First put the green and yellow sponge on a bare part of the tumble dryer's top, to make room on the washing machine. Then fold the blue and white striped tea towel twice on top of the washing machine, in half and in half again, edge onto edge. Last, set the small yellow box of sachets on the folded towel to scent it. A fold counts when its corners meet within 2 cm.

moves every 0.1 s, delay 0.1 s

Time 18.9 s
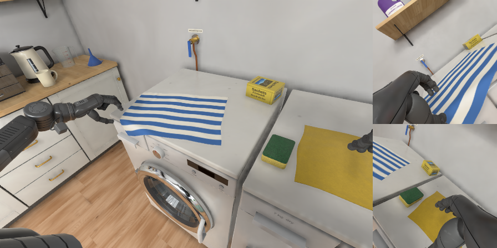C539 R572569296486598513527491596096t515487623i521606624m504606626r487607621l472601604e623539206 L425592391542583537439556445045t515483625i524424625m506424625r490460566l478461560e377569284 E536532

L528499521488496513500
L528504522489496512500
L523507518491496510500
L517508513493497507500
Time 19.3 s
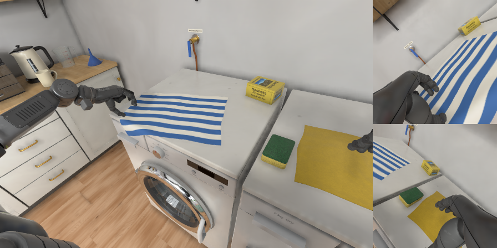C539 R572569296486598513527491596096t515487623i521606624m504606626r487607621l472601604e623539206 L435593399525594524433534434045t515483625i524424625m506424625r490460566l478461560e382557298 E536532

L509509507497498504500
L505511503
L502511501
L502508502500500500500
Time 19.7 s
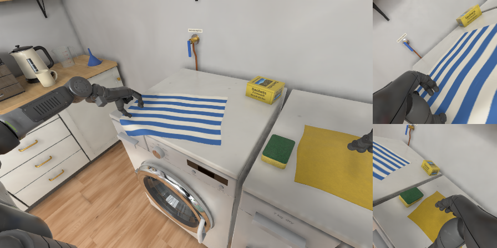C539 R572569296485598513527491596096t515487623i521606624m504606626r487607621l472601604e623539206 L439598402519596520433528431045t515483625i524424625m506424625r490460566l478461560e386555304 E536532

L503504508
L505502514
L507502517t499500500
L507502518
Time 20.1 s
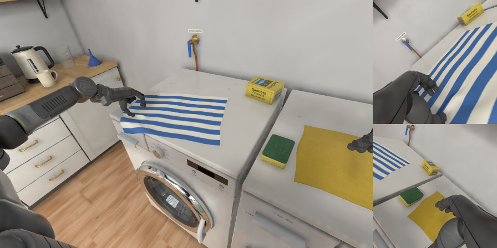C539 R572569296485598513527491596096t515487623i521606624m504606626r487607621l472601604e623540206 L440600407519596520433528431044t516483624i524424625m506424625r490460566l478461560e388555309 E536532

L506502517
L505501515t498500500
L504501509
hold
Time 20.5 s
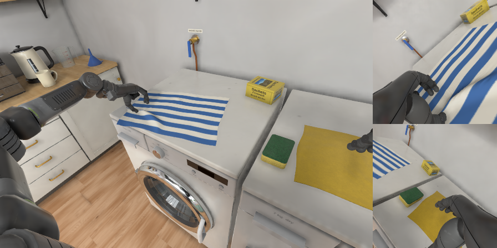C539 R572569296485598513527491596096t515487623i521606624m504606626r487607621l472601604e623539206 L442600414519596519433527431044t515482624i524424625m506424625r490460566l478461560e394554315 E536532

Lt499501500
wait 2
L498498495
L495493491
L492483488502500498500
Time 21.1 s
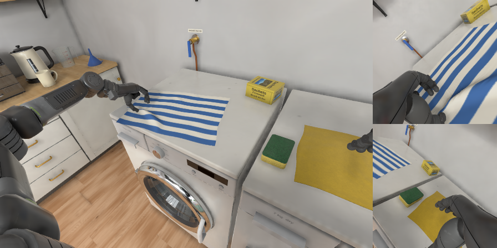C539 R572569296485598513527491596096t515487623i521606624m504606626r487607621l472601604e623539206 L442600413519596520433527431043t515482624i524424625m506424625r490460566l478461560e394554315 E536532

L490476486504501497500
L484481480507502493500t501500500
L479489475511502489500
Re499500501 L474496472513502486500e475515460
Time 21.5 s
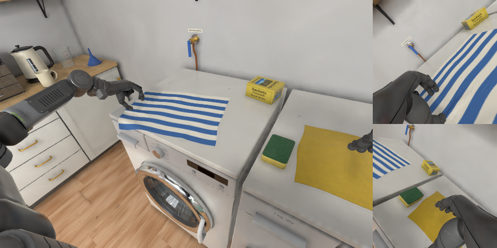C539 R572569296485598513527491596096t515487623i521606624m504606626r487607621l472601604e623539206 L438593408524594525434534433044t514483624i524424625m506424625r490460566l478461560e388555307 E536532

L473497472513503486500e480522460
L474498472513503486500e486532464
L475501473513503487500e491541464
L479507476512503487500e500552470
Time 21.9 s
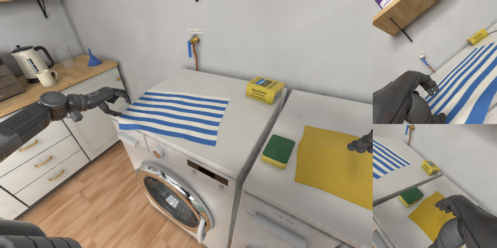C539 R572569296485598513527491596096t515487623i521606624m504606626r487607621l472601604e623540206 L428591398542581540441558444044t515483624i524424625m506424625r490460566l478461560e379564291 E536532

L481517479511502488500e508558477
L488525486510502489500e517558486
L494531492508502491500e521549495
L503525500505502494500e517530503
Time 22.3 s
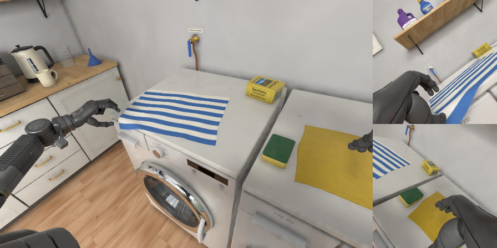C539 R572569296485598513527491596096t515487623i521606624m504606626r487607621l472601604e623540206 L420597389557565551452576457044t515483624i524424625m506424625r490460566l478461560e381586280 E536532

L508513505503501497500
L507503505
hold
hold
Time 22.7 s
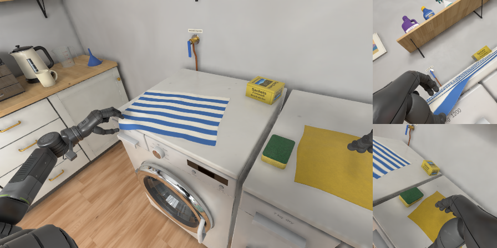C539 R572569296486598513527491596096t515487623i521606624m504606626r487607621l472601604e623540206 L422604390562558553456581462044t515483624i524424625m506424625r490460566l478461560e387595282 E536532

hold
hold
L502503498501499499500t500503500i500497500m500497500
L505508498502499497500
L506509498503499496500
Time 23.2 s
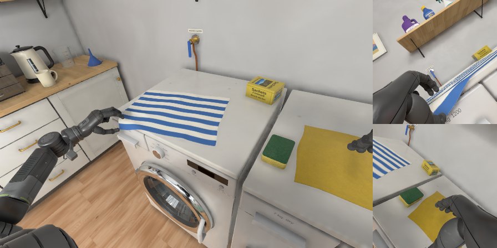C539 R572569296486598513527491596096t515487623i521606624m504606626r487607621l472601604e623540206 L422605391561558554456582462046t515483624i524423625m506423625r490460566l478461560e387596282 E536532

L506506501503499497500
L507503504502499498500
L508500508
L508498508
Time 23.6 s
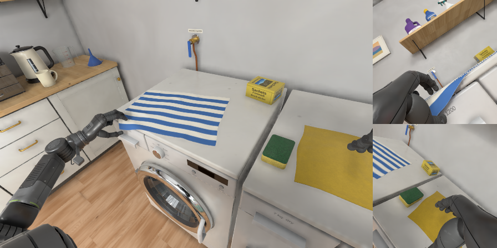C539 R572569296486598513527491596096t515487623i521606624m504606626r487607621l472601604e623540206 L425608391563553556460585464050t515486624i524421625m506421625r490460566l478461560e390601282 E536532

L506498507t500496500i500503500m500503500
L502496502t500494500i500505500m500505500
L499494498
L497492495t500496500i500505500m500505500
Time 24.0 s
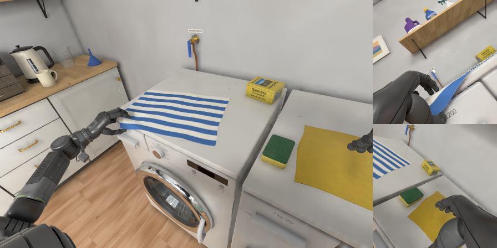C539 R572569296485598513527491596096t515487623i521606624m504606626r487607621l472601604e623540206 L427607394563553557461585465044t515483624i524423625m506423625r490460566l478461560e391601285 E536532

L496492494t500496500i500504500m500505500
L496492494i500504500m500505500
L497492494t500496500i500504500m500505500
L497492494t500496500i500504500m500505500
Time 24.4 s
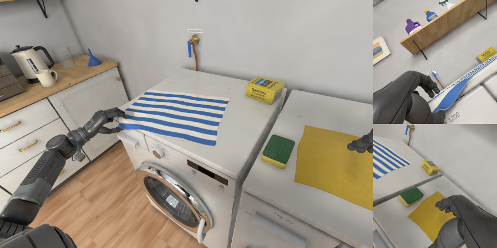C539 R572569296485598513527491596096t515487623i521606624m504606626r487607621l472601604e623540206 L426605393563553557461585464034t515478624i524429625m506430625r490460566l478461560e390600283 E536532

L497493495t500496500i500504500m500505500
L497494496t500496500i500504500m500505500
L498495496t500496500i500504500m500505500
L498497497t500496500i500504500m500505500
